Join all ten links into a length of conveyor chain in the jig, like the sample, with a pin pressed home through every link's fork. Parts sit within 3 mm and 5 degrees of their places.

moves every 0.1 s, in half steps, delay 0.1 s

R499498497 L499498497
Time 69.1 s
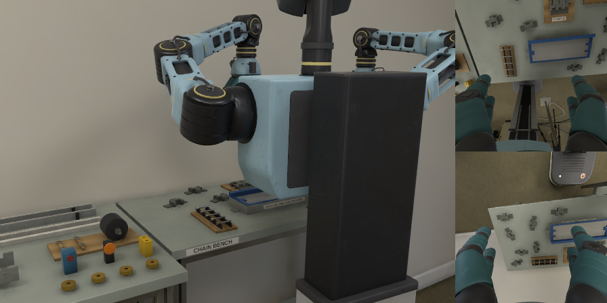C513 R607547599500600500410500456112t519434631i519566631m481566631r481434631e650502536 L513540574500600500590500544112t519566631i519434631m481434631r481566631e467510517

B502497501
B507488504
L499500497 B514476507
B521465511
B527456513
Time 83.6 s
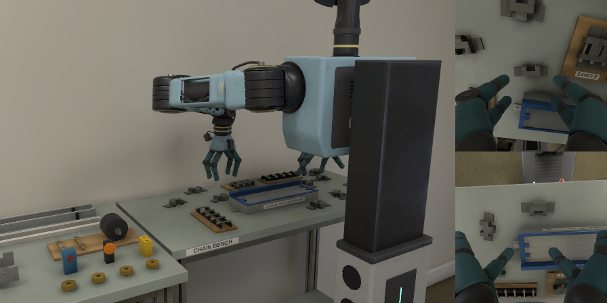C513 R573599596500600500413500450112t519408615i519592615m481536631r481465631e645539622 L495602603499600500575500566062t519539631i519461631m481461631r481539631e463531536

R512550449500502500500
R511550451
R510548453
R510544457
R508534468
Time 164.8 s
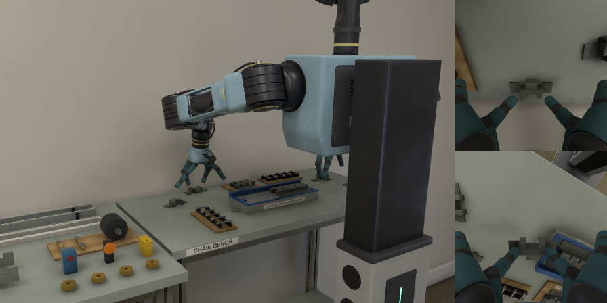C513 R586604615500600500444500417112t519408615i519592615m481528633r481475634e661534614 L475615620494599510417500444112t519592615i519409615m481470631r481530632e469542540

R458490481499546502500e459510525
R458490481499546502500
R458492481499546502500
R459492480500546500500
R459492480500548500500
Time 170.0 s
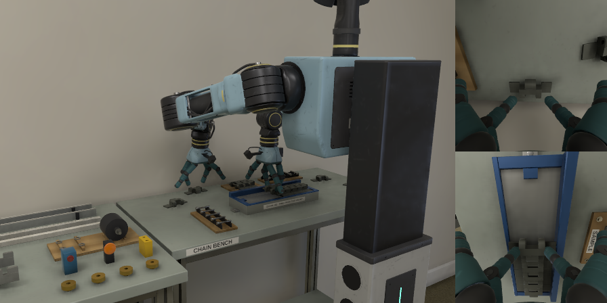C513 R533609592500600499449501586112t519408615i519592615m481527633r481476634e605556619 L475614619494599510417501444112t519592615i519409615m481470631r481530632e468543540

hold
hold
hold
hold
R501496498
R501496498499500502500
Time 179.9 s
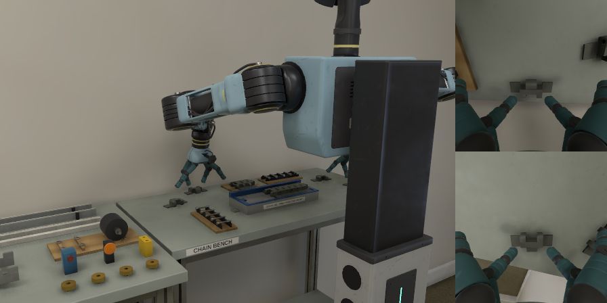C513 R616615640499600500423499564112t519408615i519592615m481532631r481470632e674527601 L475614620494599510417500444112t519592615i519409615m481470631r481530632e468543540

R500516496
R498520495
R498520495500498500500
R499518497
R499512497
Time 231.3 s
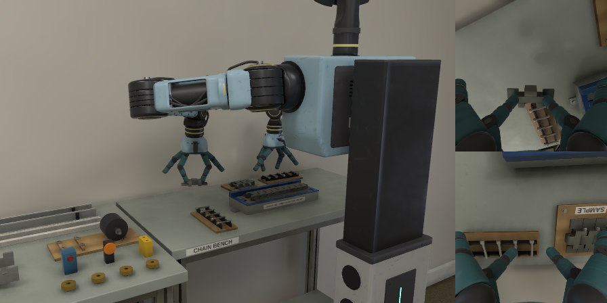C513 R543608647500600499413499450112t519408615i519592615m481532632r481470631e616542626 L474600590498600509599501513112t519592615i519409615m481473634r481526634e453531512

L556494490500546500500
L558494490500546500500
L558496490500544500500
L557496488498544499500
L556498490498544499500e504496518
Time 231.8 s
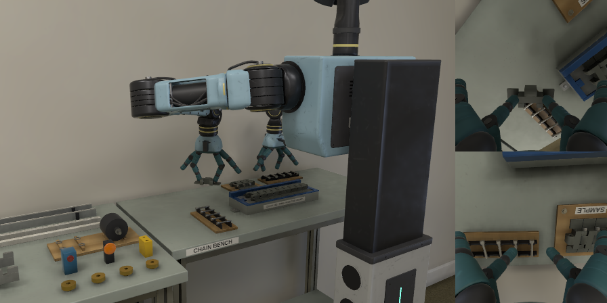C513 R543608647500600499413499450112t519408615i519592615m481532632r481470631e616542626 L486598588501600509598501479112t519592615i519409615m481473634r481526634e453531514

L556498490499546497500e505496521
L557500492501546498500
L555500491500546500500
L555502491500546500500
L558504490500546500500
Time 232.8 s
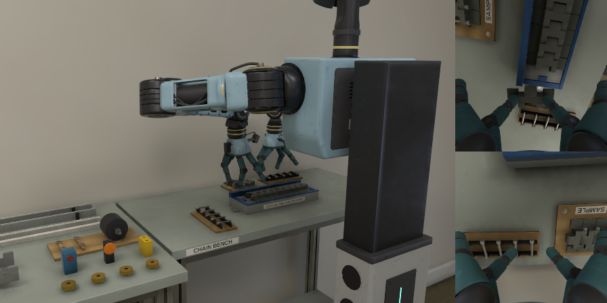C513 R543608647500600499413499450112t519408615i519592615m481532632r481470631e616543626 L510600585506600506562501422112t519592615i519409615m481473634r481526634e456532524

L549518493
L540522494500508500500
L528524495
L515520497
L506514497
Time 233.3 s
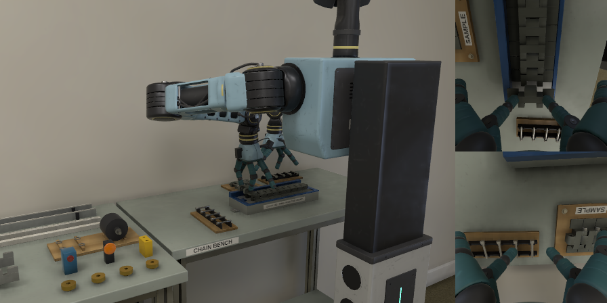C513 R543608647500600499413499450112t519408615i519592615m481532632r481470631e616543626 L518604584507600506552501415112t519592615i519409615m481473634r481526634e460535530

hold
L501504498
hold
L501500498
hold
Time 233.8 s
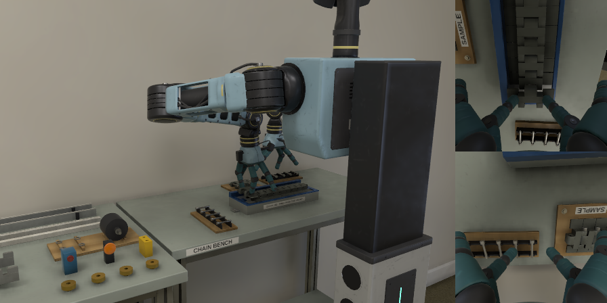C513 R543608647500600499413499450112t519408615i519592615m481532632r481470631e616543626 L519606584507600506552501415112t519592615i519409615m481473634r481526634e460536530

hold
hold
hold
hold
L499500497
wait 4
L501498498499498502500
L501500498
L501500498497498501500
L501500498497498501500
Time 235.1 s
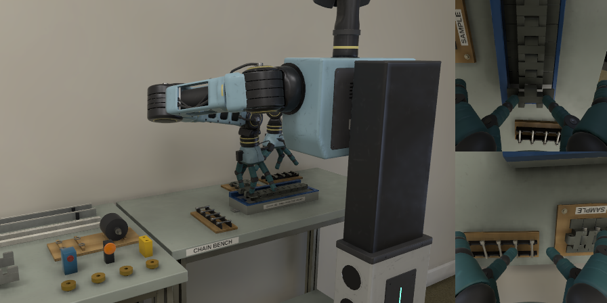C513 R543608647500600499413499450112t519408615i519592615m481532632r481470631e616543626 L519606584507600505553501415112t519592615i519409615m481473634r481526634e460536530

L501500498
L501502498
L502504496
L502504496
L502504496
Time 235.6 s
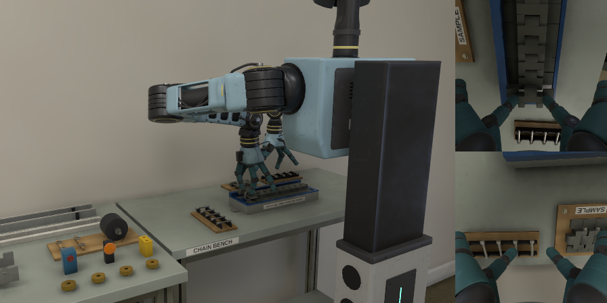C513 R543608647500600499413499450112t519408615i519592615m481532632r481470631e616543626 L519607584506600504554500416112t519592615i519409615m481473634r481526634e460536531

L499504497
L499506497
L499506497
L501508498
L501508498
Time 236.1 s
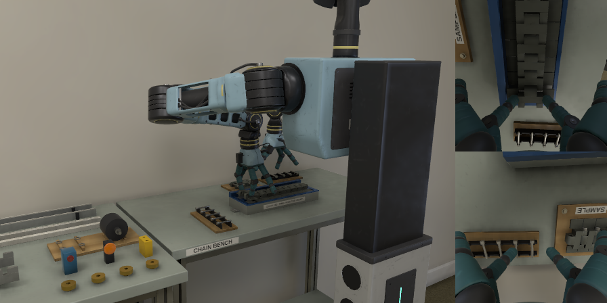C513 R543608647500600499413499450112t519408615i519592615m481532632r481470631e616543626 L519608583506600504554500416112t519592615i519409615m481473634r481526634e460537531

L501508498
hold
L501504498
hold
L501502498
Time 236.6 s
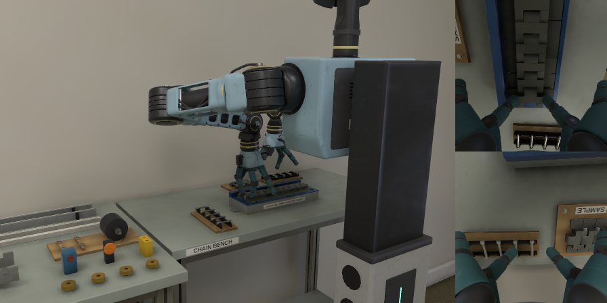C513 R543608647500600499413499450112t519408615i519592615m481532632r481470631e616543626 L519610583507600504554500416112t519592615i519409615m481473634r481526634e461538531

L501502498
L501502498
L501504498
hold
L501506498
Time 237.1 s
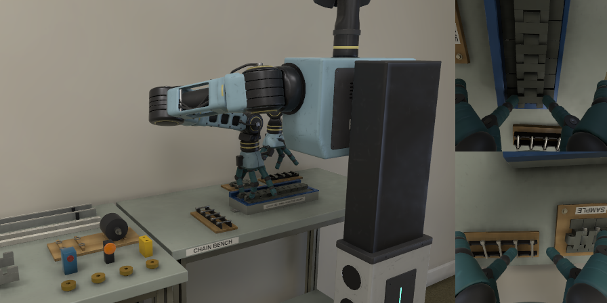C513 R543608647500600499413499450112t519408615i519592615m481532632r481470631e616543626 L519610583506600504554500416112t519592615i519409615m481473634r481526634e461538531

L499498497
hold
hold
L501500498
hold
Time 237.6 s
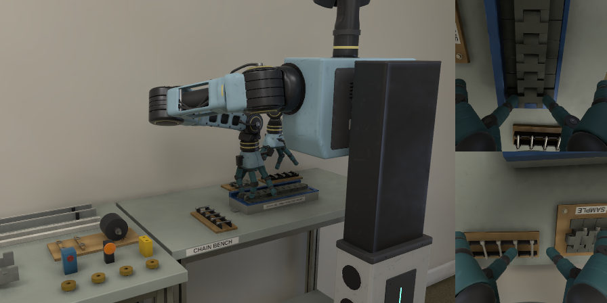C513 R543608647500600499413499450112t519408615i519592615m481532632r481470631e616543626 L519610583506600504554500416112t519592615i519409615m481473634r481526634e461538531

hold
hold
hold
L500500500
hold
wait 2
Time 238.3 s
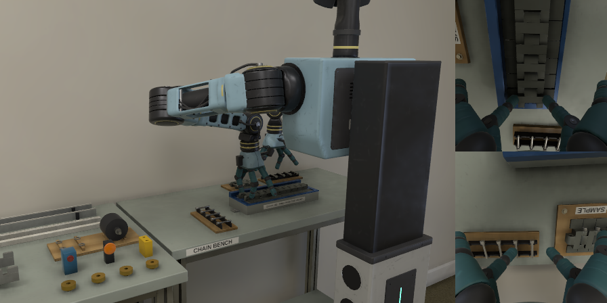C513 R543608647500600499413499450112t519408615i519592615m481532632r481470631e616543626 L519610584506600504554500416112t519592615i519409615m481473634r481526634e461538531

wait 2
L501500498
L501502498
hold
L501502498
L501502498
L501502498
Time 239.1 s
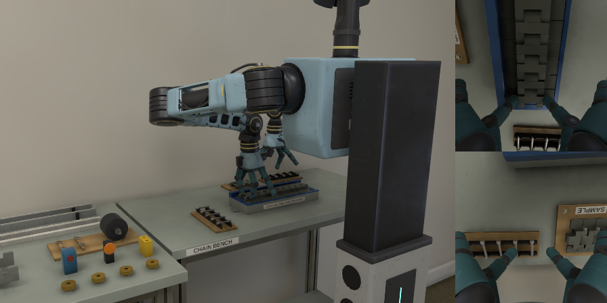C513 R543608647500600499413499450112t519408615i519592615m481532632r481470631e616543626 L519611584506600504554500416112t519592615i519409615m481473634r481526634e461538531

hold
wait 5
Lm500493500r500507500
Lm500489500r500511500
Lm500485499r500515499
Lm500492499r500508499
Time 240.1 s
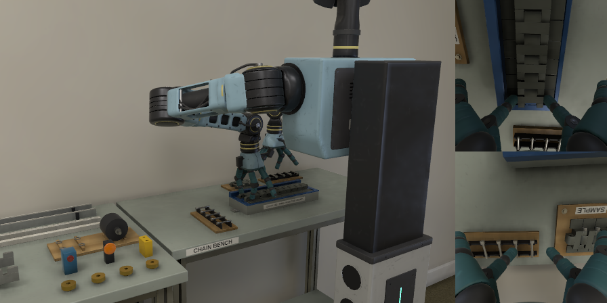C513 R543608647500600499413499450112t519408615i519592615m481532632r481470631e616543626 L519611584506600504554500416112t519592615i519409615m481469634r481530634e461538531

L499500497m500499499r500499499
Lm500502498r500494499
Lm500505498r500494500
Lm500505498r500496500
Lm500502500r500498500
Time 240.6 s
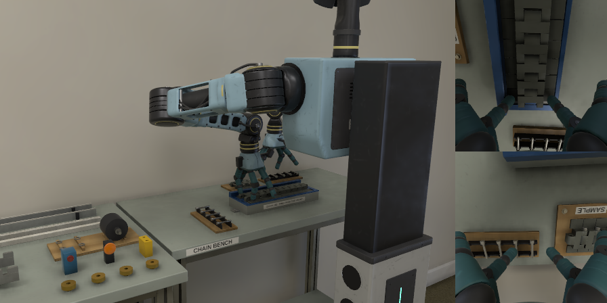C513 R543608647500600499413499450112t519408615i519592615m481532632r481470631e616543626 L519611584506600504554500416112t519592615i519409615m481466632r481534633e461538531

Lm500499500r500499499
hold
Lr500500499
hold
L501498498
L501492498
L501486498
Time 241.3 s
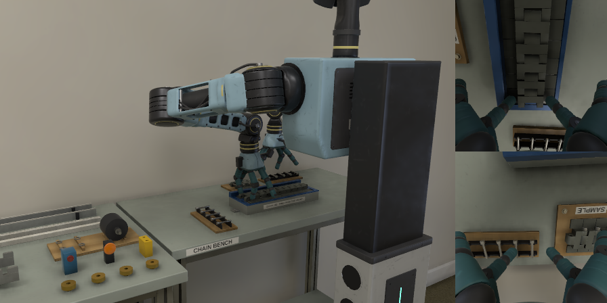C513 R543608647500600499413499450112t519408615i519592615m481532632r481470631e616543626 L519611584506600504554500416112t519592615i519409615m481468631r481531632e461538531

L501480498
L498474499
L495462497
L487448495
L472434489
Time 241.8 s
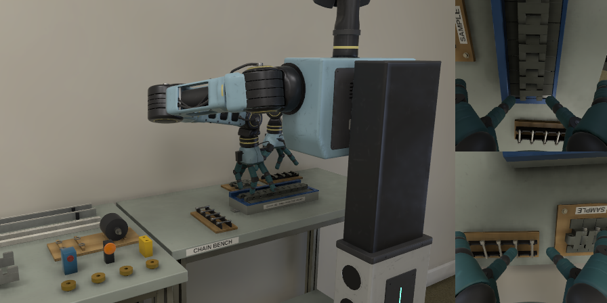C513 R543608647500600499413499450112t519408615i519592615m481532632r481470631e616543626 L518606584507600504554500416112t519592615i519409615m481468631r481531632e460536531

L456422485500498500500
L440422476499486502500
L429426471499474502500
L421434466496462503500
L415442460496456503500
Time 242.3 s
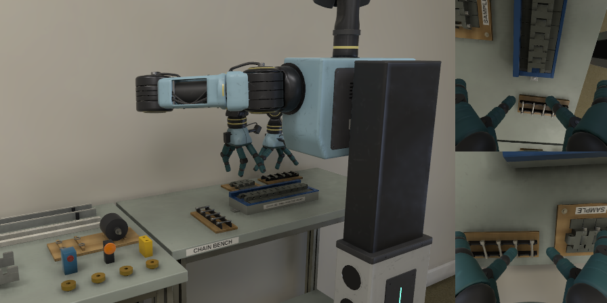C513 R543608647500600499413499450112t519408615i519592615m481532632r481470631e616543626 L507590580506600505561501421112t519592615i519409615m481468631r481531632e455529521

L412448457496454503500
L407456454496454503500
L407460449496454503500
L405464448496454503500
L406466446496454503500
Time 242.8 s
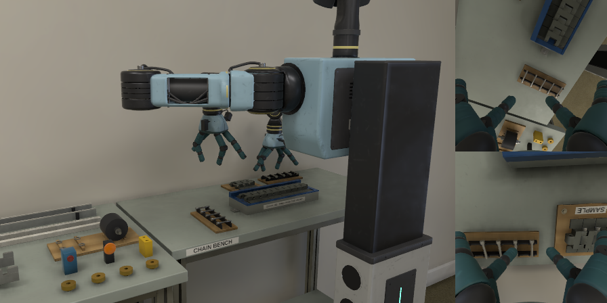C513 R543608647500600499413499450112t519408615i519592615m481532632r481470631e616543626 L488580570503600505584500446112t519592615i519409615m481468631r481531632e451525502

L407472445497454501500
L408476443496454503500
L406478442496454503500
L407480440496454503500
L408480438497452501500
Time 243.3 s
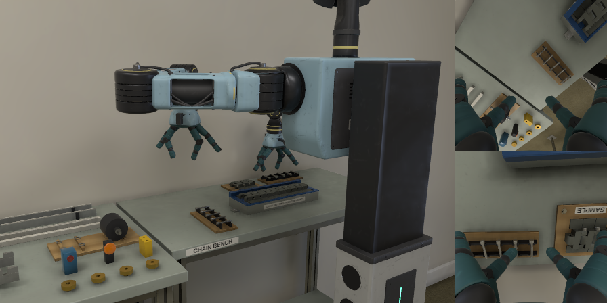C513 R543608647500600499413499450112t519408615i519592615m481532632r481470631e616543626 L467574559501600504597500476112t519592615i519409615m481468631r481531632e452524483

L410484435497452501500
L410486435495452502500
L411490433495454502500
L413490434495454502500
L415492435497456501500
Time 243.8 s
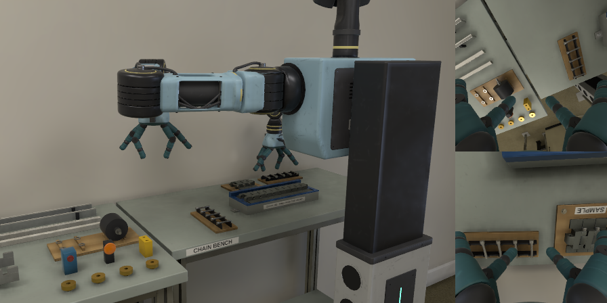C513 R543608647500600499413499450112t519408615i519592615m481532632r481470631e616543626 L448571545500600502599499511112t519592615i519409615m481468631r481531632e457524469

L417492434497456501500
L427494442497462501500
L441496450497468501500
L460496465497476501500
L474498477499484502500
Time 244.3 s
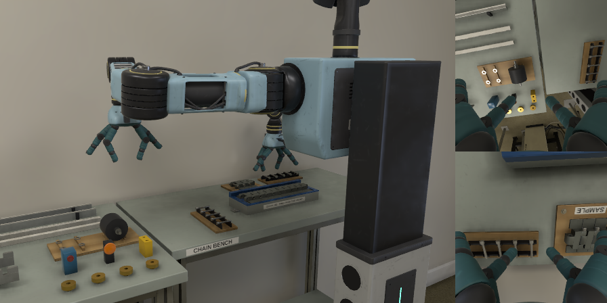C513 R543608647500600499413499450112t519408615i519592615m481532632r481470631e616543626 L431570532501600501592499539112t519592615i519409615m481468631r481531632e460523462

L488498489
hold
L501498498499500502500
hold
hold
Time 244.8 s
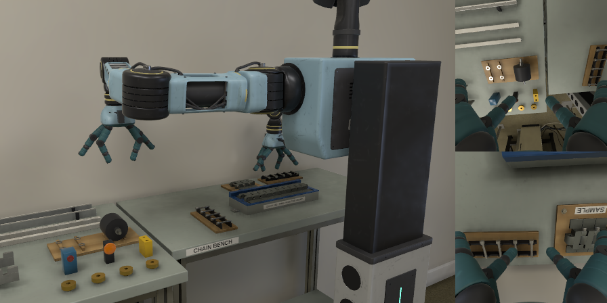C513 R543608647500600499413499450112t519408615i519592615m481532632r481470631e616543626 L429570530500600500590500544112t519592615i519409615m481468631r481531632e461523461

hold
hold
L504498500
L506498501
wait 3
Rm500492500r500507500
Rm500486500r500512500
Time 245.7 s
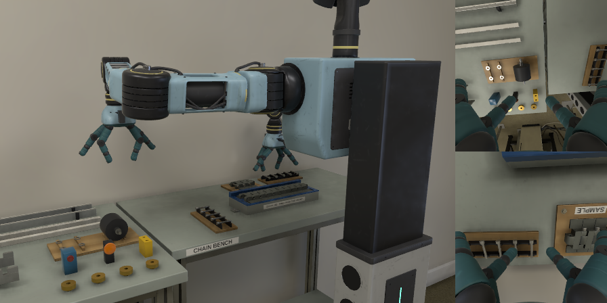C513 R543608647500600499413499450112t519408615i519592615m481532632r481470631e616543626 L429570531500600500590500543112t519592615i519409615m481468631r481531632e461523461

Rm500486500r500512500
Rm500489499r500510500
hold
hold
hold
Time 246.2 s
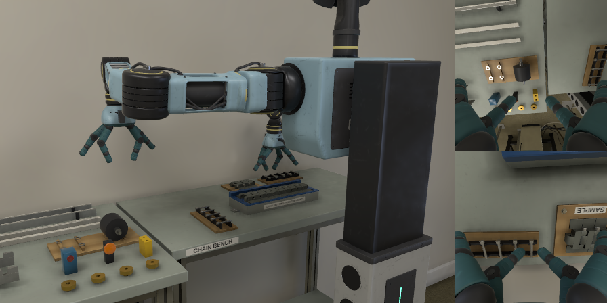C513 R543608647500600499413499450112t519408615i519592615m481517631r481483631e616543626 L429570531500600500590500543112t519592615i519409615m481468631r481531632e461523461

Rm500499500
hold
hold
hold
hold
R504500500
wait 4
R502500501
R500500504
R499504506
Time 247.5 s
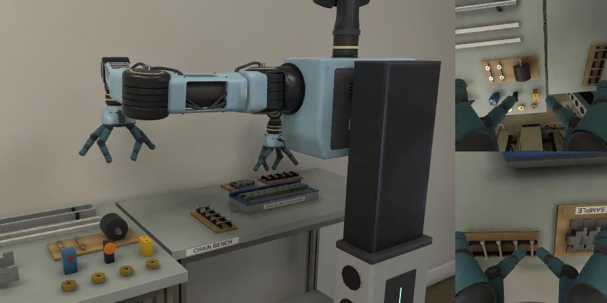C513 R543609647500600499413499450112t519408615i519592615m481515631r481485631e616543626 L429570531500600500590500543112t519592615i519409615m481468631r481531632e461523461

R498506508
R496508507
R495508509
R496508507
R498508508
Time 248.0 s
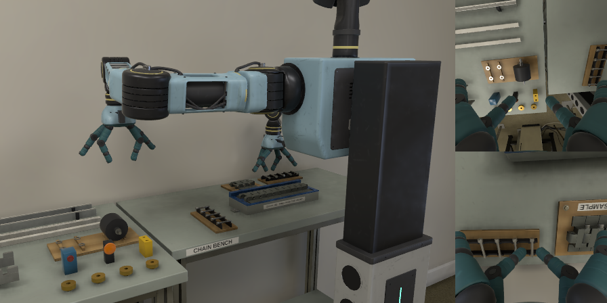C513 R542610649500600499413499450112t519408615i519592615m481515631r481485631e614544625 L429570531500600500590500543112t519592615i519409615m481468631r481531632e461523461

R498508508
R499510506
R499512506
R500512504
R500512504
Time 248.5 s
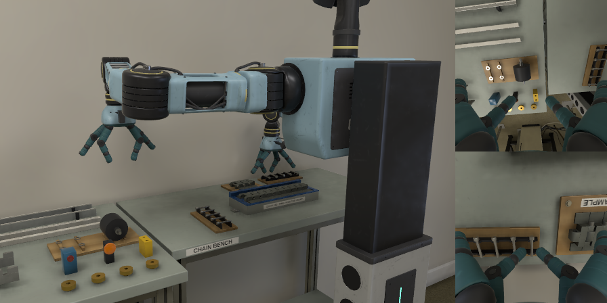C513 R541612651500600499413499450112t519408615i519592615m481515631r481485631e612545625 L429570531500600500590500543112t519592615i519409615m481468631r481531632e461523461

R501512503
R501514503502500501500
R502514501
R502512501
R503510499
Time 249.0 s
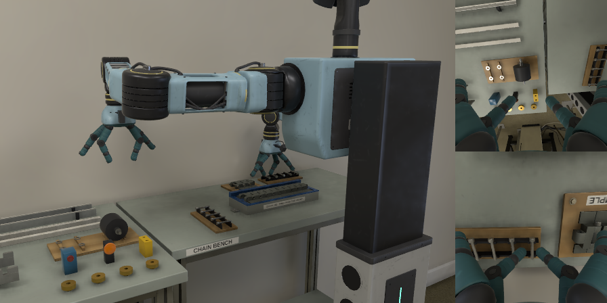C513 R540615652500600500413500450112t519408615i519592615m481515631r481485631e611546624 L429570531500600500590500543112t519592615i519409615m481468631r481531632e461523461

R503508499
hold
hold
hold
Rm500489498r500511498
Rm500484495r500518492
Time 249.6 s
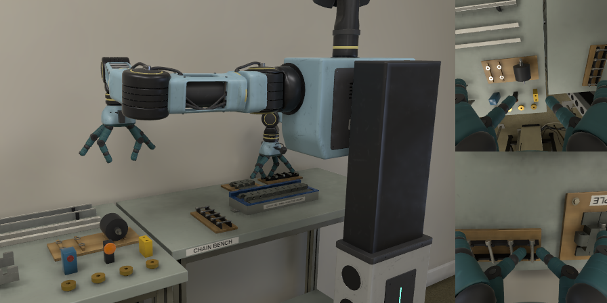C513 R540617652500600500413500450112t519408615i519592615m481515631r481485631e611547624 L429570531500600500590500543112t519592615i519409615m481468631r481531632e461523461

Rm500486495r500517492
Rm500490495
Rm500491495r500509494
Rm500493496r500507496
Rm500494497
